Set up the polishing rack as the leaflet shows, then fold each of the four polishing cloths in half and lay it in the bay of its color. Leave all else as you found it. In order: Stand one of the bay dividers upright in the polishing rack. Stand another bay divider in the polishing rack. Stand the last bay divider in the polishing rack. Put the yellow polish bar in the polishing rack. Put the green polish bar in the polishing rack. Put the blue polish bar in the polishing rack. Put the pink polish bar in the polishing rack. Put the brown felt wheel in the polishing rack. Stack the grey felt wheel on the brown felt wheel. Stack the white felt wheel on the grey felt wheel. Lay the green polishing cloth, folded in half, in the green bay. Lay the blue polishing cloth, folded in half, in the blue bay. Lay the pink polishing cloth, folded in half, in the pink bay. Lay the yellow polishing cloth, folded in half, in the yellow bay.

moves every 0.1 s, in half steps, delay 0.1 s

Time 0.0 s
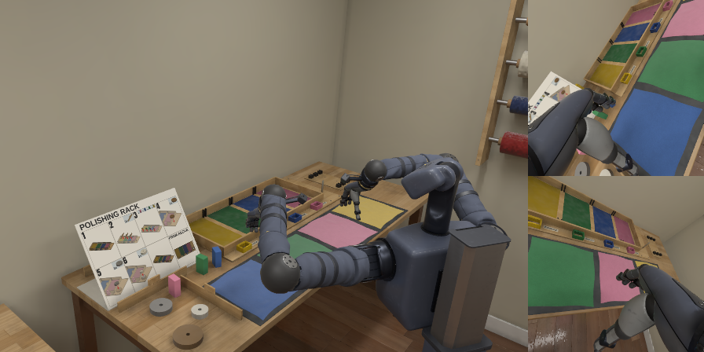C522 R586690639500600500469500595096t515488623i521606624m504606625r487607622l472604602e668647647 L507693590500600500531500405096t515512623i521394624m504394625r487393622l472396602e514659487

hold
R500498500 L500498500
R500492500e500492500 L500492500e500492500
R500484500e500484500 L500484500e500484500
R501476499e500476500 L500476500e500476500
R501470499e500470500 L501470499e500470500
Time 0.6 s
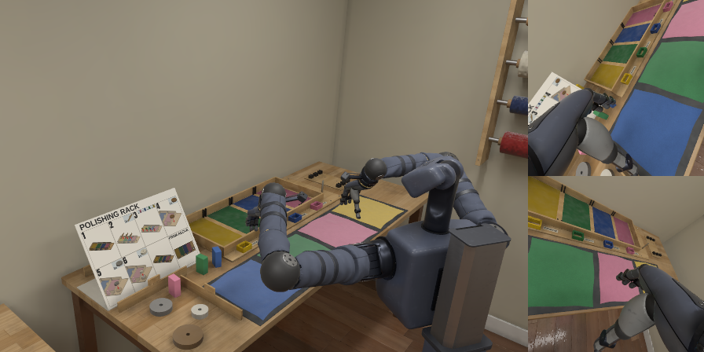C522 R586688639500600500469500595096t515488623i521606624m504606625r487607622l472604602e668645647 L507691590500600500531500405096t515512623i521394624m504394625r487393622l472396602e514657487

R500464500e500464500 L501464499e500462500
R500458500e500460500 L500458500e500458500
R500452500e501456499 L501450501e499458501
R500452500e501456499 L501450501e497460503
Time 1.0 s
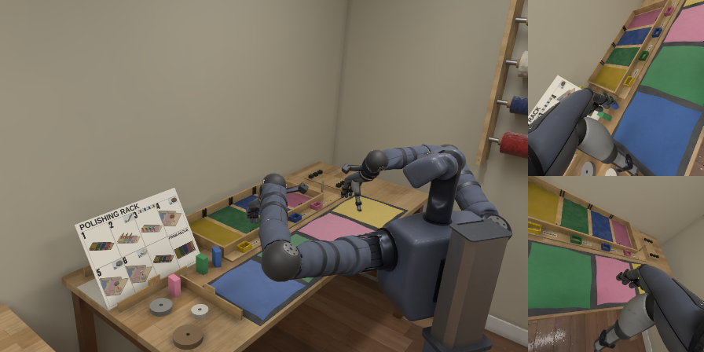C522 R586680639500600500469500595096t515488623i521606624m504606625r487607622l472604602e668637647 L507683590500600500531500405096t515512623i521394624m504394625r487393622l472396602e514649487

R500454500e501458499 L500454500e499460501
R500462500e500462500 L500462500e500462500
R500464500e500462500 L500464500e501462499
R500462500e500462500 L500462500e500462500
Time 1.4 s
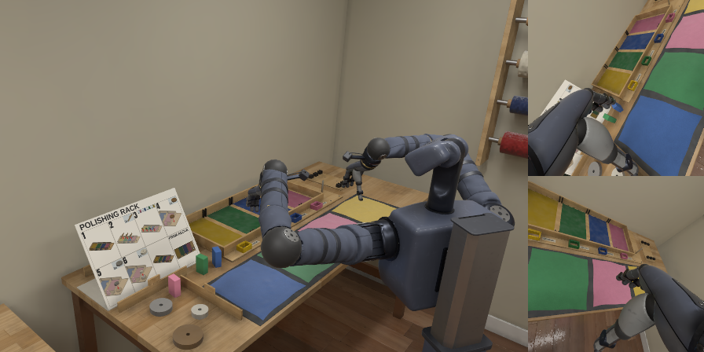C522 R586670639500600500469500595096t515488623i521606624m504606625r487607622l472604602e668628646 L507673590500600500531500405096t515512623i521394624m504394625r487393622l472396602e514640488

R501462501e500462500 L501462499e500462500
R503460500e500462500 L501460499e500462500
R501460499e500462500 L500460500e500462500
R500462500e500462500 L500462500e500462500
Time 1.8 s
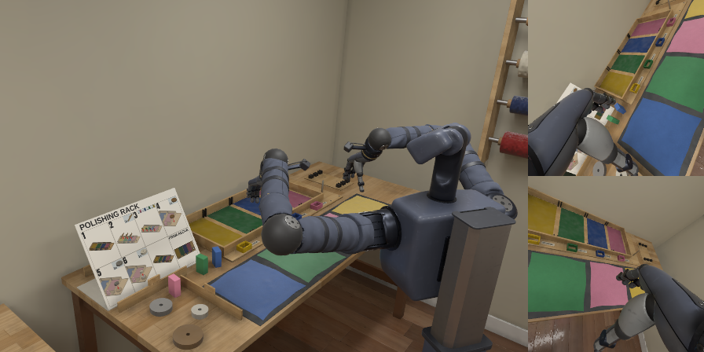C522 R586661639500600500469500595096t515488623i521606624m504606625r487607622l472604602e669619646 L507664590500600500531500405096t515512623i521394624m504394625r487393622l472396602e514632488

R500464500e500462500 L500464500e500462500
R500464500e500462500 L500464500e500462500
R500462500e500462500 L500462500e500462500
R500462500e500462500 L500462500e500462500
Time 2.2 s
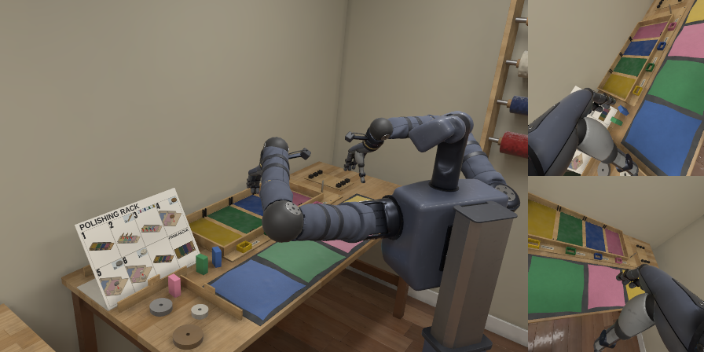C522 R586652639500600500469500595096t515488623i521606624m504606625r487607622l472604602e668609646 L507655590500600500531500405096t515512623i521394624m504394625r487393622l472396602e514621488

R500462500e500462500 L501462501e500462500
R500462500e500462500 L503462500e500462500
R500462500e500462500 L501462499e500462500
R501462499e500462500 L500462500e500462500
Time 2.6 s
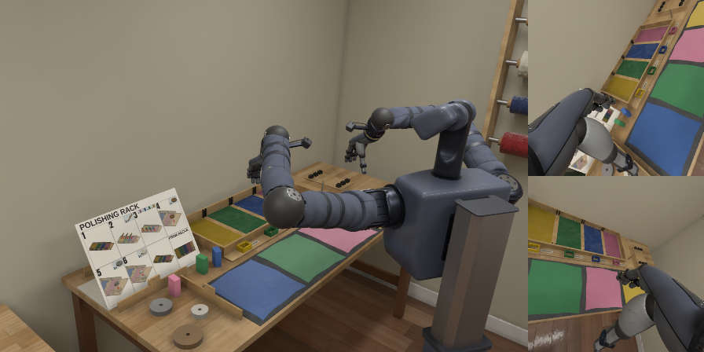C522 R586644639500600500469500595096t515488623i521606624m504606625r487607622l472604602e668602646 L507647590500600500531500405096t515512623i521394624m504394625r487393622l472396602e514615488

R501464499e501464501 L500464500e500462500
R501460501e500462500 L500460500e500462500
R501460501e500462500 L500460500e500462500
R500464500e500462500 L500464500e500462500
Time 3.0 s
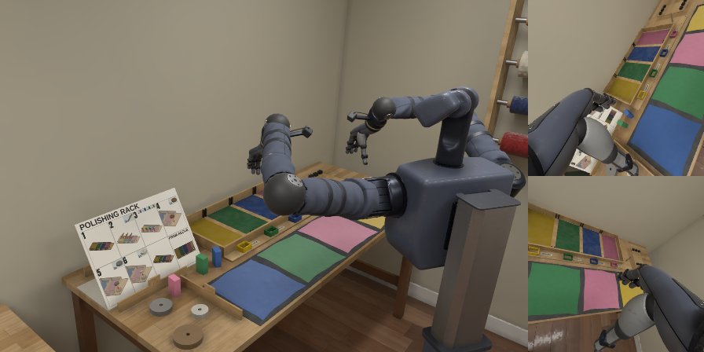C522 R586634639500600500469500595096t515488623i521606624m504606625r487607622l472604602e669592646 L507637590500600500531500405096t515512623i521394624m504394625r487393622l472396602e514604488

R500464500e500462500 L500464500e500462500
R500460500e500462500 L500460500e500462500
R500460500e500462500 L500460500e500462500
R500462500e500462500 L503462500e500462500
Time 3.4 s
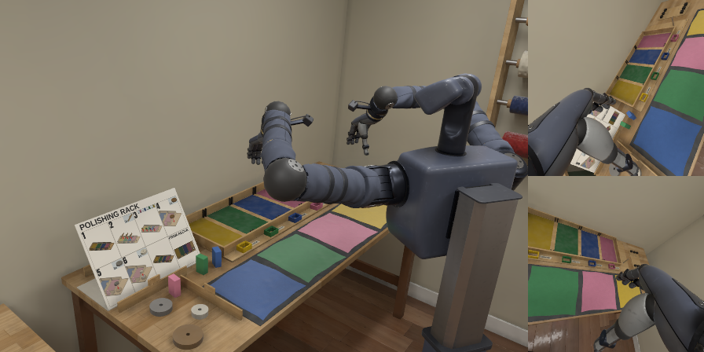C522 R586627639500600500469500595096t515488623i521606624m504606625r487607622l472604602e668585646 L507630590500600500531500405096t515512623i521394624m504394625r487393622l472396602e514598488

R501462499e500462500 L503462500e500462500
R501462499e500462500 L500462500e500462500
R500464500e500462500 L500464500e500462500
R500464500e500462500 L500462500e500462500
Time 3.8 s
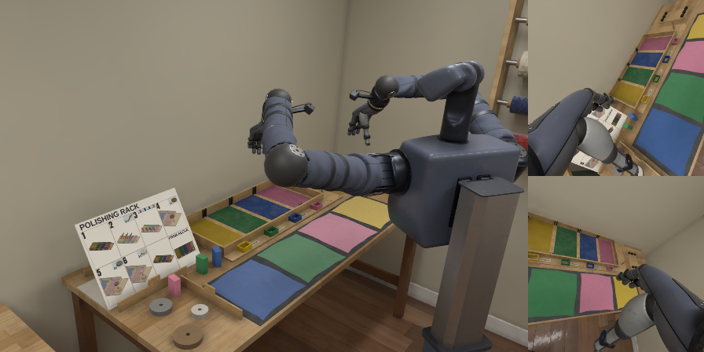C522 R586619639500600500469500595096t515488623i521606624m504606625r487607622l472604602e668577646 L507622590500600500531500405096t515512623i521394624m504394625r487393622l472396602e514589488

R500462500e500462500 L500462500e500462500
R500464500e500464500 L500464500e501462499
R501470501e500468503 L501470499e501464499
R501480501e500474503 L501478499e501468499
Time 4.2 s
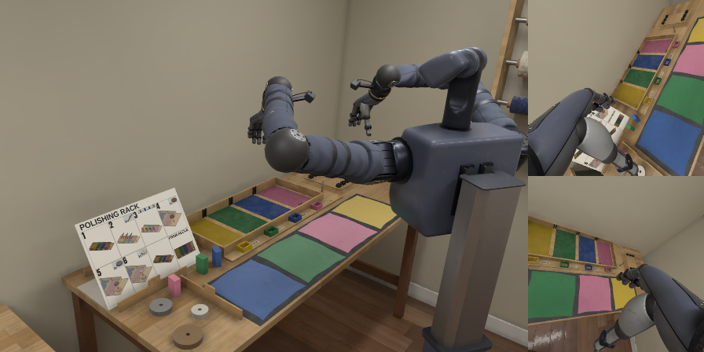C522 R586610639500600500469500595096t515488623i521606624m504606625r487607622l472604602e668568646 L507613590500600500531500405096t515512623i521394624m504394625r487393622l472396602e514581488

R500488500e500482503 L501488501e501480499
R500494500
L500496500
hold
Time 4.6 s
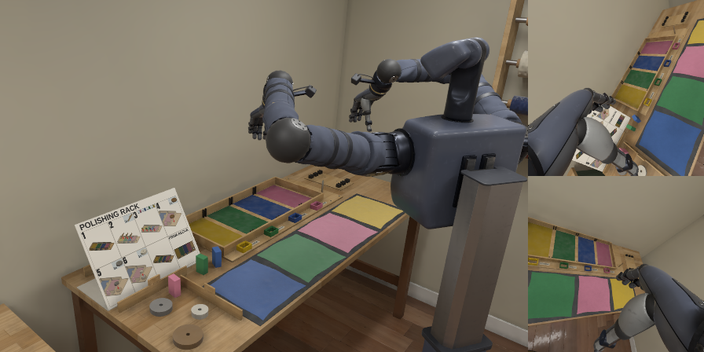C522 R586608639500600500469500595096t515488623i521606624m504606625r487607622l472604602e668564647 L507611590500600500531500405096t515512623i521394624m504394625r487393622l472396602e514576487

L500498500
R501498499
hold
B500500504
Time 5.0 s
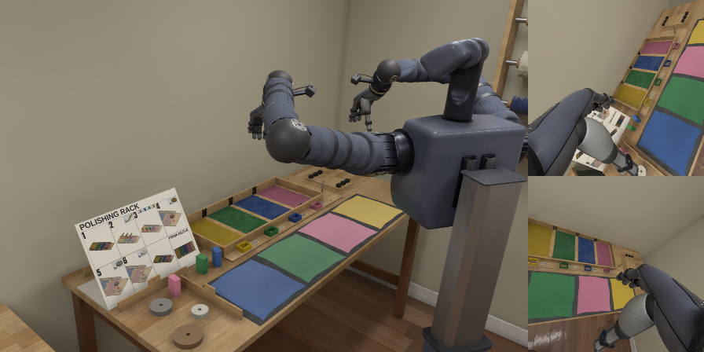C522 R586607639500600500469500595096t515488623i521606624m504606625r487607622l472604602e668564647 L507610590500600500531500405096t515512623i521394624m504394625r487393622l472396602e514576487

B501500511
B502500520
B502500528
L497500497 B503500537
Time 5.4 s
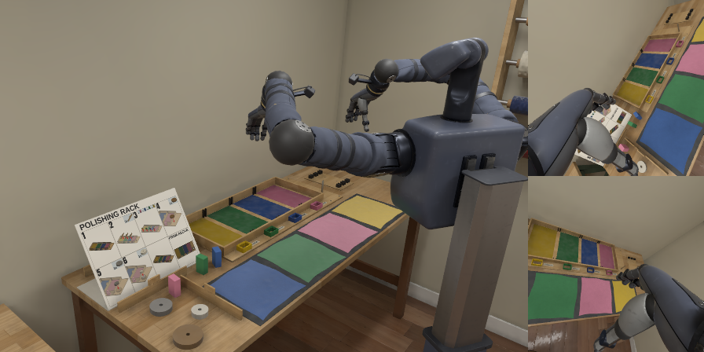C522 R580607637500600500464500593096t515488623i521606624m504606625r487607622l472604602e662564649 L504610583500600500536500407096t515512623i521394624m504394625r487393622l472396602e517576482

B504500544
B505500551
R499500499 B505500557
B505500563
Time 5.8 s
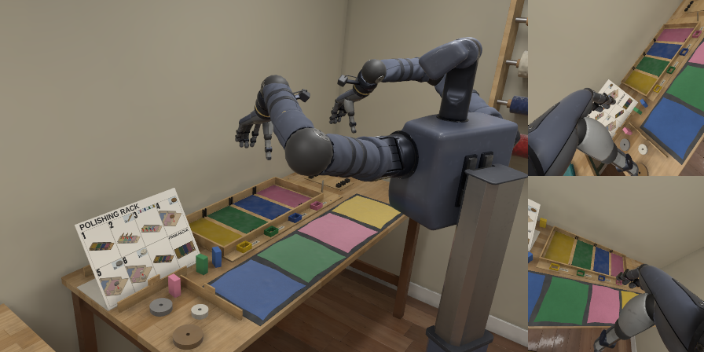C522 R565607630500600500450500587096t515488623i521606624m504606625r487607622l472604602e644564654 L498610565500600500550500413096t515512623i521394624m504394625r487393622l472396602e527576466

L500500497 B505500567
R500498497 B506500572
B507500575
B507500578
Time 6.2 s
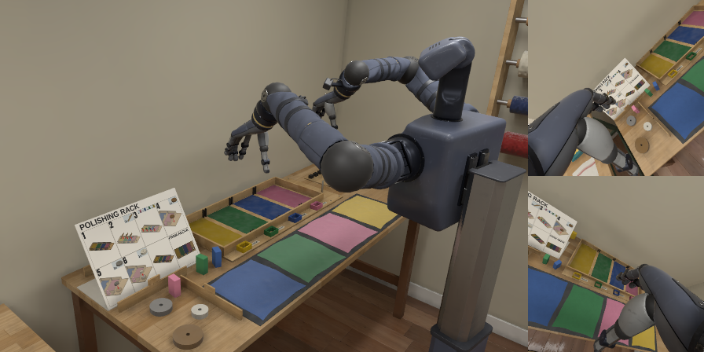C522 R546607615500600500433500574096t515488623i521606624m504606625r487607622l472604602e618564656 L495610536500600500568500426096t515512623i521394624m504394625r487393622l472396602e544576447

B507501580
B507501581
L501498499 B507501580
B507501579
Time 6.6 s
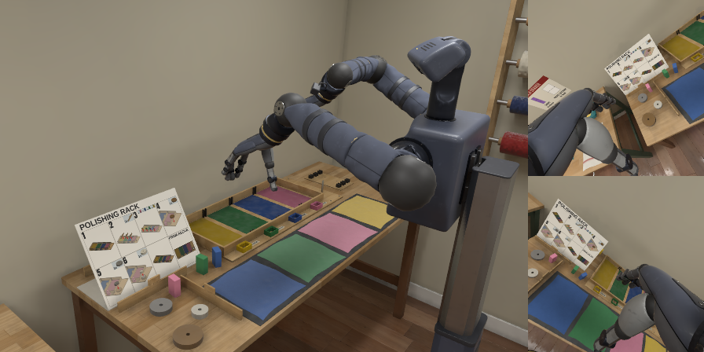C522 R528607594500600500416500555096t515488623i521606624m504606625r487607622l472604602e588564651 L498610505500600500584500445096t515512623i521394624m504394625r487393622l472396602e569577431

B507501578
B506501575
B506501571
B506501566
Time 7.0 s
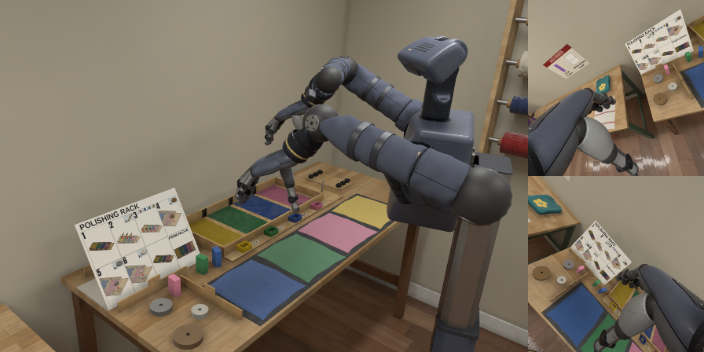C522 R518607571500600500406500534096t515488623i521606624m504606625r487607622l472604602e562564641 L509610478500600500594500466096t515512623i521394624m504394625r487393622l472396602e594577421

B505501561
L500500503 B504500555
B504500548
B504500541
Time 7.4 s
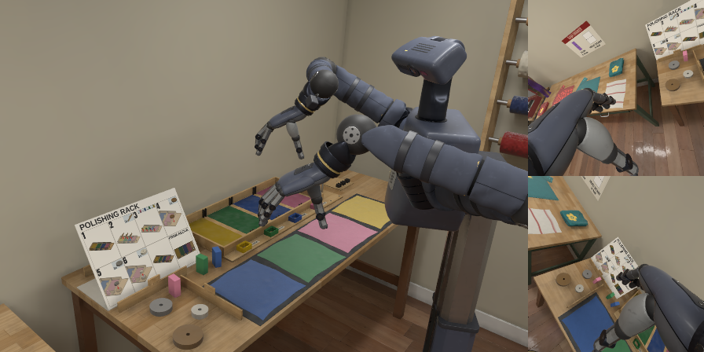C522 R513607554500600500402500519096t515488623i521606624m504606625r487607622l472604602e548564631 L519610461500600500598500481096t515512623i521394624m504394625r487393622l472396602e610577419

R500500503 B503500534
B502500526
B501500518
R502500504 L499498504 B501500509
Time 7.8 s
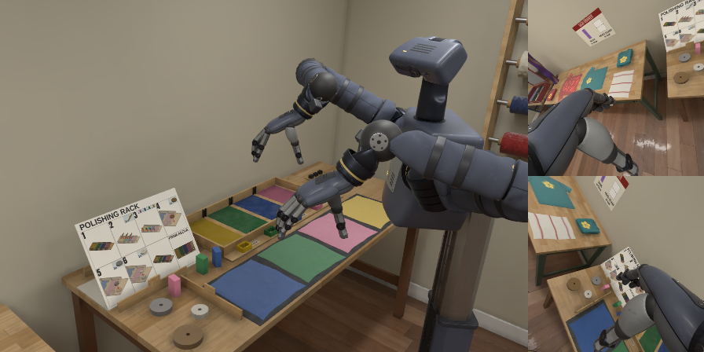C522 R512607544500600500400500509096t515488623i521606624m504606625r487607622l472604602e538564623 L527610451500600500600500491096t515512623i521394624m504394625r487393622l472396602e623576418

B503500503
B511500500
B523500499
B536500499
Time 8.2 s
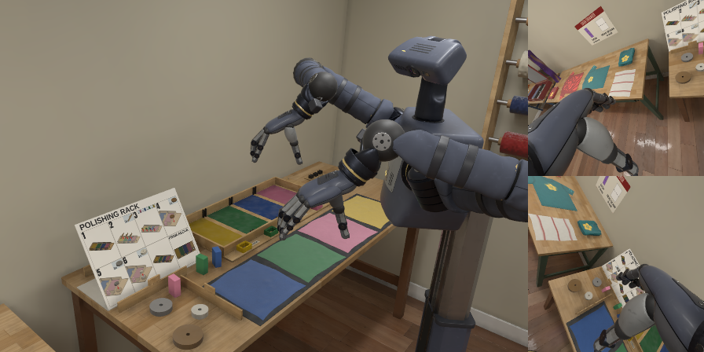C522 R509607543499600500400499508096t515488623i521606624m504606625r487607622l472604602e532564622 L524610451499600500600501492096t515512623i521394624m504394625r487393622l472396602e620576419

B546500499
B554500499
B559500499
B562500500
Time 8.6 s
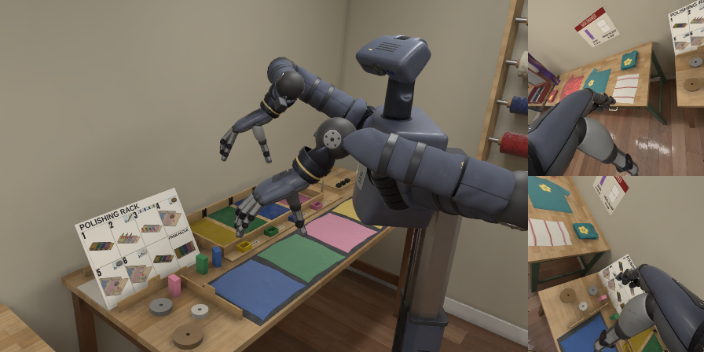C522 R487607545500600500400500508096t515488623i521606624m504606625r487607622l472604602e516564624 L503610453500600500600500492096t515512623i521394624m504394625r487393622l472396602e603576420

B562500500
B560500500
B556500500
B549500500
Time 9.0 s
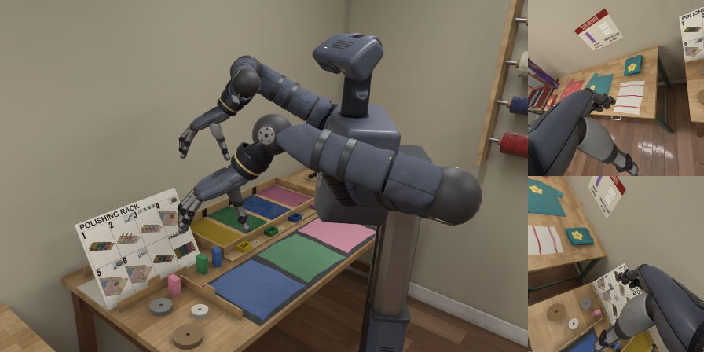C522 R460607547500600500400500508096t515488623i521606624m504606625r487607622l472604602e488564626 L476610455500600500600500492096t515512623i521394624m504394625r487393622l472396602e576576422

R503498500 B540500500
L508498500 B529500500
B516500500
hold
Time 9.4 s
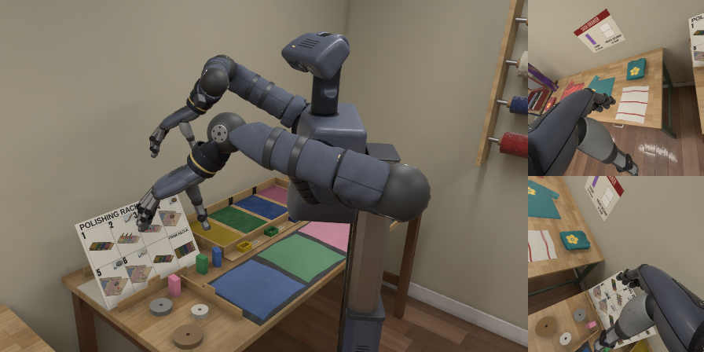C522 R442608549501600500400501508096t515488623i521606624m504606625r487607622l472604602e469564628 L458611457501600500600499492096t515512623i521394624m504394625r487393622l472396602e556576424

hold
hold
hold
hold
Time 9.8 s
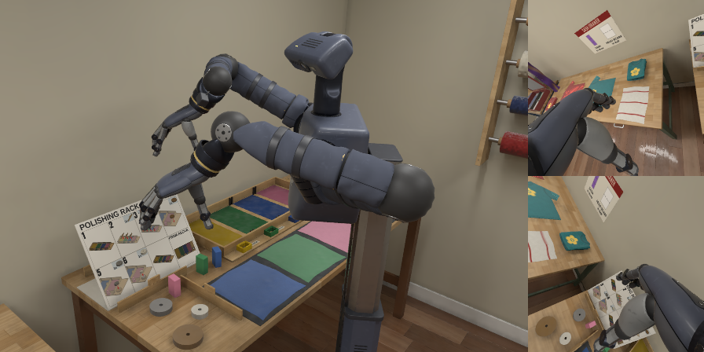C522 R445607548500600500400500508096t515488623i521606624m504606625r487607622l472604602e469564628 L461610456500600500600500492096t515512623i521394624m504394625r487393622l472396602e557576424

hold
hold
hold
hold
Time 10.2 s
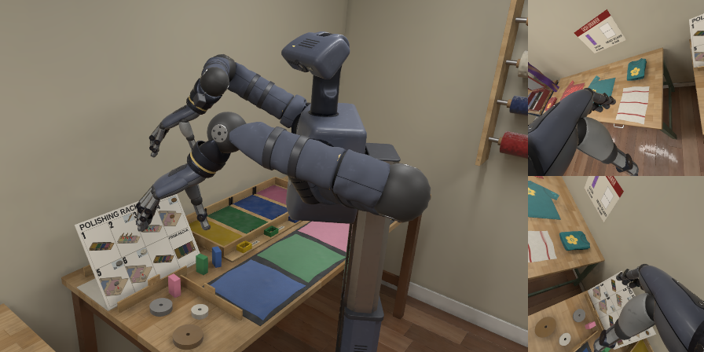C522 R444607548500600500400500508096t515488623i521606624m504606625r487607622l472604602e469564627 L459610456500600500600500492096t515512623i521394624m504394625r487393622l472396602e557576424

hold
B500500499
B501500494
B502500487
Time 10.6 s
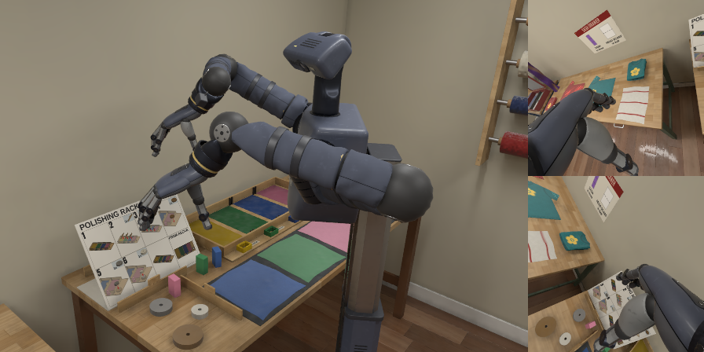C522 R444607548500600500400500509096t515488623i521606624m504606625r487607622l472604602e469564628 L460610456500600500600500492096t515512623i521394624m504394625r487393622l472396602e557576424

B503500479
B504500471
R499500504 L499500504 B505500464
R499500504 B506500458
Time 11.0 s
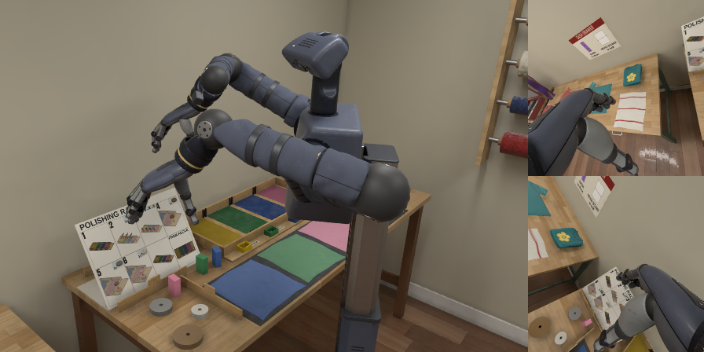C522 R443607558500600500401500517096t515488623i521606624m504606625r487607622l472604602e474564635 L450610465500600500599500483096t515512623i521394624m504394625r487393622l472396602e543576424

L497500503 B507500452
B508500445
B509500440
R500500503 L500498503 B509499435
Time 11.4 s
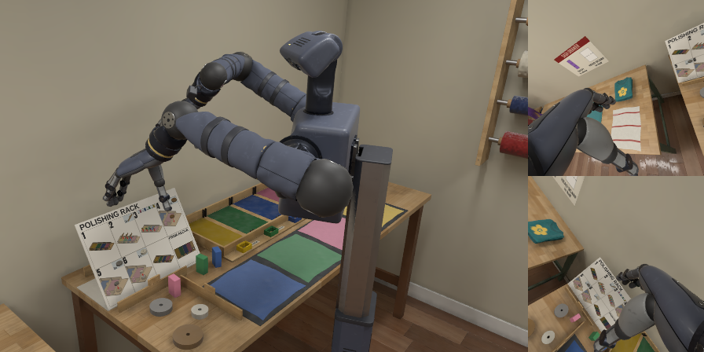C522 R441607575500600500405500531096t515488623i521606624m504606625r487607622l472604602e482564644 L435610481500600500595500469096t515512623i521394624m504394625r487393622l472396602e526576427

B510499431
R502500504 B511499427
L500500503 B511499424
B511499421
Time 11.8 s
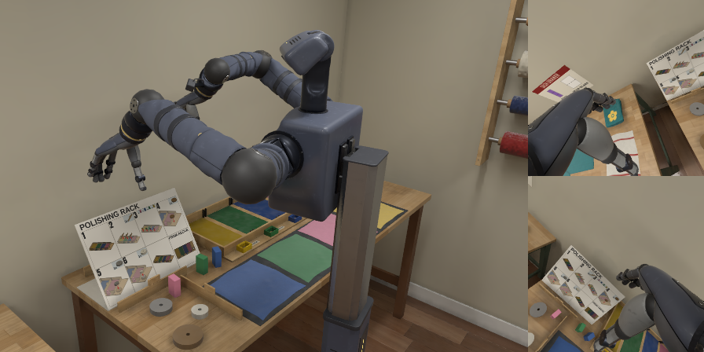C522 R445607603500600500415500553096t515488623i521606624m504606625r487607622l472604602e504564662 L416610514500600500585500447096t515512623i521394624m504394625r487393622l472396602e487576441

B511499420
B512499419
B512499419
B512499419
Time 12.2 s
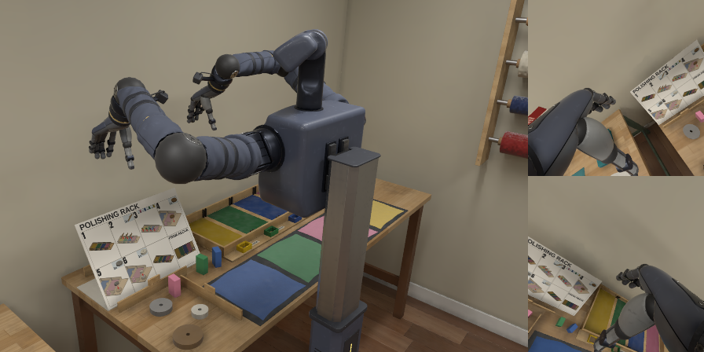C522 R454607627500600500429500571096t515488623i521606624m504606625r487607622l472604602e521564670 L406610546500600500571500430096t515512623i521394624m504394625r487393622l472396602e463576456

B511499420
B511499421
B511499424
B511499428
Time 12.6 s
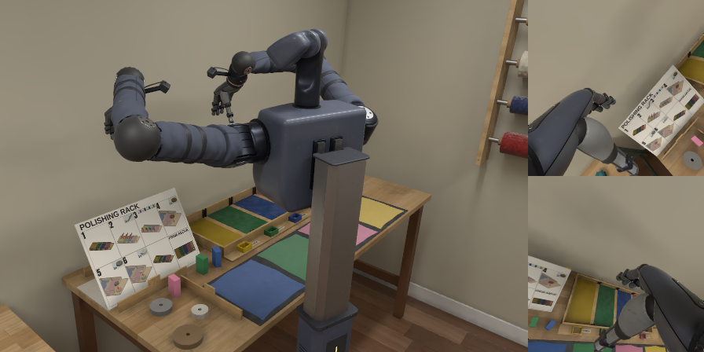C522 R470607650500600500449500586096t515488623i521606624m504606625r487607622l472604602e546564676 L404610584500600500552500414096t515512623i521394624m504394625r487393622l472396602e436576483

B510499432
B509499436
B508499441
B508499446
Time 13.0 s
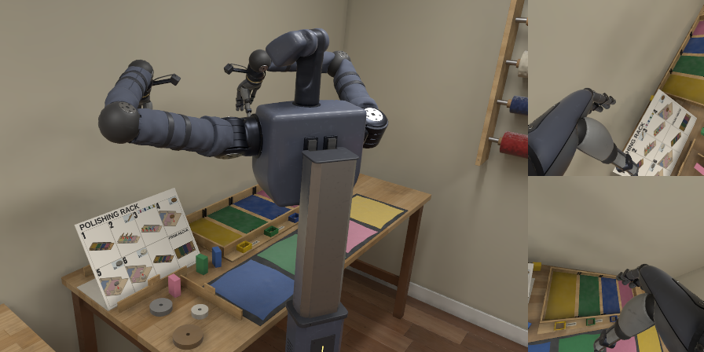C522 R490607668500600500470500595096t515488623i521606624m504606625r487607622l472604602e572564675 L410610619500600500531500405096t515512623i521394624m504394625r487393622l472396602e417576516

B507499452
L500500497 B506499459
R499500499 B505499466
B504499473
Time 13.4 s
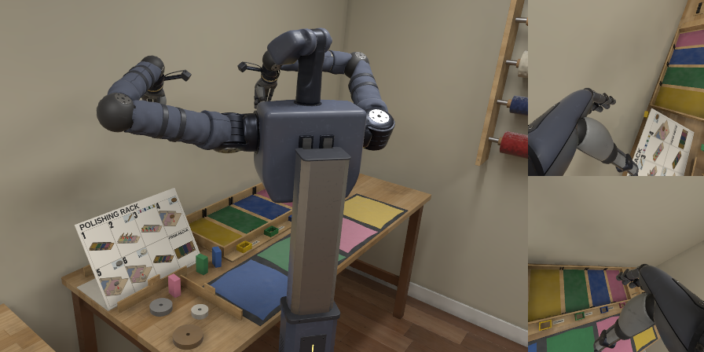C522 R502607675500600500481500598096t515488623i521606624m504606625r487607622l472604602e583564673 L417610636500600500519500402096t515512623i521394624m504394625r487393622l472396602e412576532

B503499480
L498498496 B502500487
R497498497
hold
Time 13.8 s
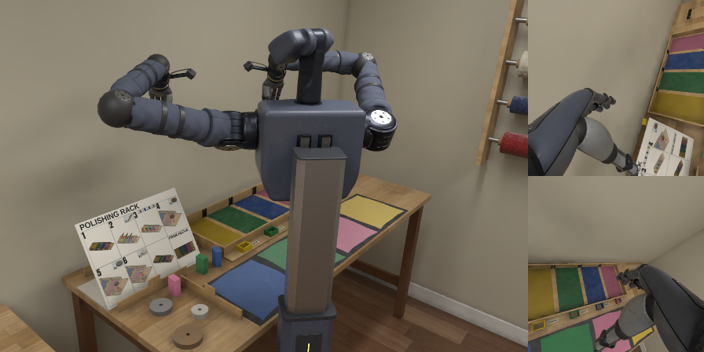C522 R507607678500600500487500599096t515488623i521606624m504606625r487607622l472604602e589564671 L420610643500600500514500401096t515512623i521394624m504394625r487393622l472396602e409576541

L500500497
R501500499
hold
hold
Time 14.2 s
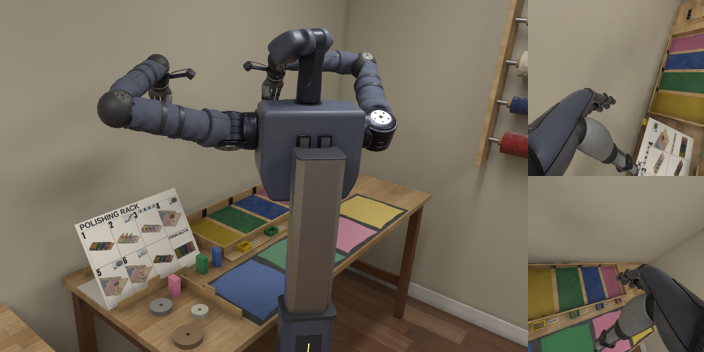C522 R506607678500600500486500599096t515488623i521606624m504606625r487607622l472604602e589564671 L420610643500600500514500401096t515512623i521394624m504394625r487393622l472396602e409576541

hold
R500500500
hold
hold
hold
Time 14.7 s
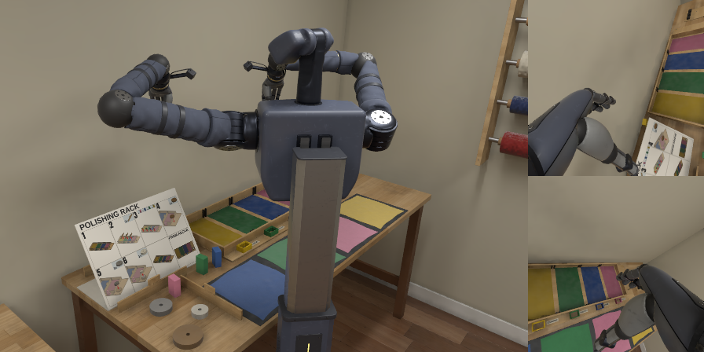C522 R507607678500600500487500599096t515488623i521606624m504606625r487607622l472604602e589564671 L420610643500600500514500401096t515512623i521394624m504394625r487393622l472396602e409576541

Li501500500r500507501l500501500
Li502500500m501500500r500533498l502518507
Lm502500500r502562474l505549500
Li502500500r502556453l507563475
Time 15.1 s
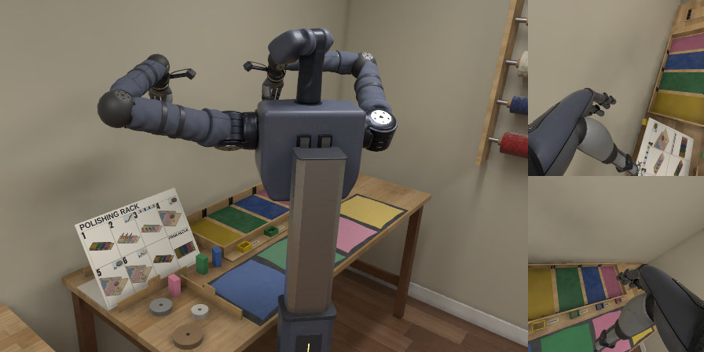C522 R507607678500600500487500599096t515488623i521606624m504606625r487607622l472604602e589564671 L420610643500600500514500401096t515512623i523395624m505394625r487428618l473416609e409576541

Lr503532451l505546452
Ll503518460
Lr500501490l500500479
Ll501500496
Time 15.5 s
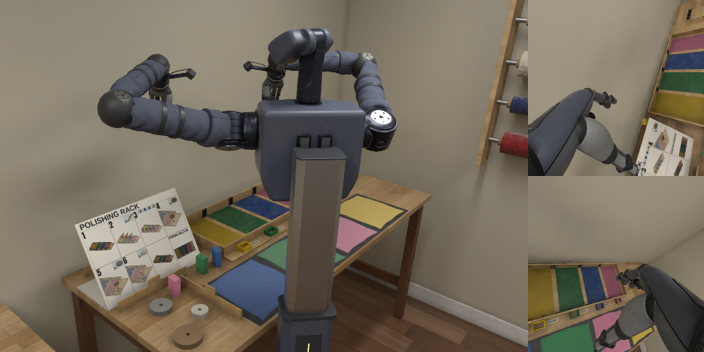C522 R506607678500600500487500599096t515488623i521606624m504606625r487607622l472604602e589564671 L420610643500600500514500401096t515512623i524395624m506394625r490460570l478462564e409576541

R507502501 L497508495500498500500t500493501i500510501m500507500r500500496l501499497
R521508503 L488524487500494500500t500488501i500515501m500512500
R541512505 L479542476500490500500t500488501i500514500m500512500l500499498
R560514505 L471560463500484500500t500487500i500511500m500512500
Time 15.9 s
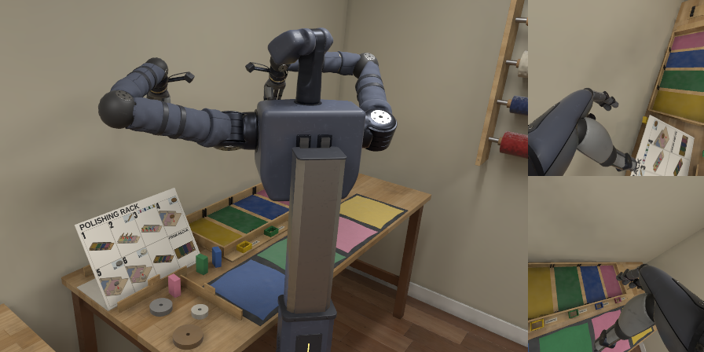C522 R509609678500600500486500599096t515488623i521606624m504606625r487607622l472604602e591565671 L418614641500600500517500401084t515503624i524407626m506402625r490460567l479461560e411576539

R572518503 L468572455500480500500t500487500i500512500m500512500
R577522504 L466578454500480500500t500487500i500513500m500512500
R574522507 L468580455500480503500t500487500i500512500m500512500
R570520506 L471582455500480503500t500489500i500505500m500512500
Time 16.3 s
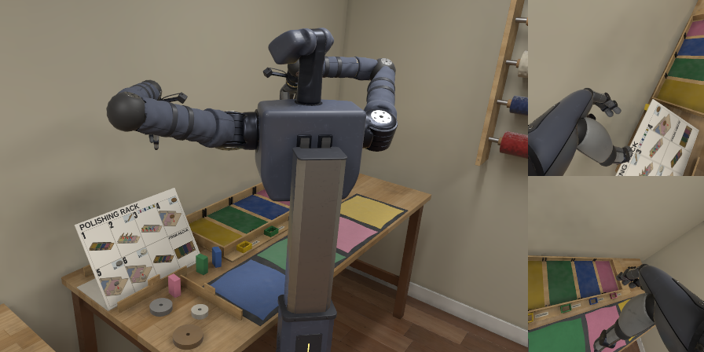C522 R527613680500600500486500599096t515488623i521606624m504606625r487607622l472604602e610570670 L410633630500600500533500406051t515487624i524423625m506419625r490460566l479461559e420574527

R565520505 L472584453500480500500t500492500i500505500m500505500
R565520505 L476584452500480500500t500498500m501505500e517508481
R567520506 L479582452500480500500t500502500i500501500m500501500e510518482
R568520507 L483578453499480501500t500494499i500504499m500505499r500499499l500500499e508528483
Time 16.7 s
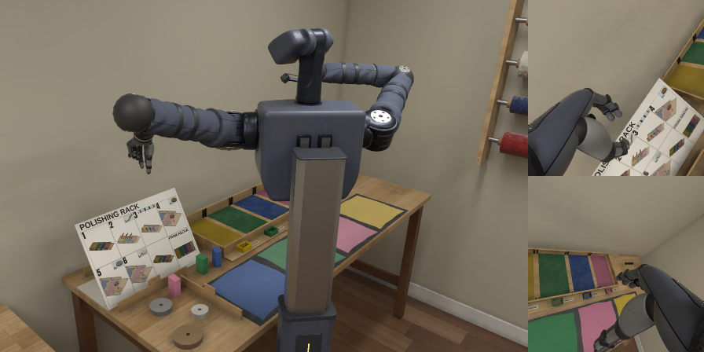C522 R540617681500600500486500599096t515488623i521606624m504606625r487607622l472604602e622574667 L405649621500600500545500411038t515480624i524428625m506426625r490460566l479461559e424574524

R570522506 L489578452499480501500t500498500i500501500m500501500r500499500l501500500e509540478
R571522505 L497580449499480501500t500493499i500504499m500504499r500500499e514552469
R571520505 L507580447499480501500t500501500i500498500m500499500r500500501l500500501e521560465
R570520506 L518578449500480500500
